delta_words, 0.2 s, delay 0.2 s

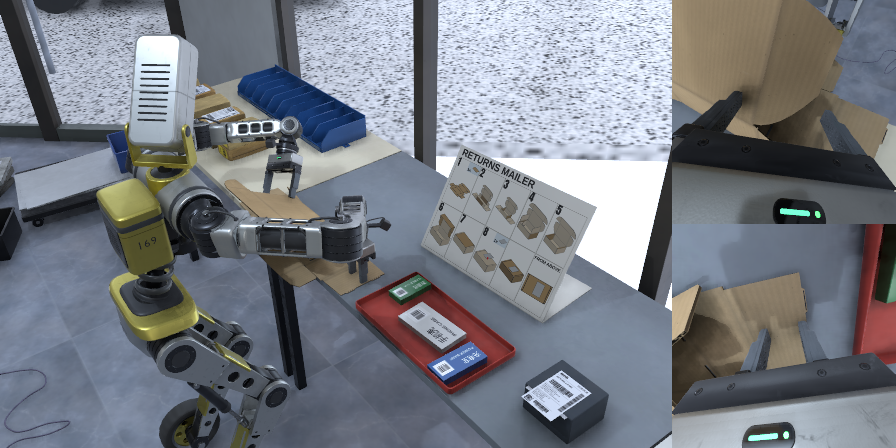R -22 1133 1414, 0 100 0, 55 0 -84, 40. L -248 1072 1738, -22 71 -67, -74 33 59, 110. Base. Camera 1948, -4 57 82, 100 7 0

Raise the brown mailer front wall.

R down 4 tipaway 0 open 1 L right 2 up 4 near 2 tipnear 7 ccw 11 tipleft 3 B500500500
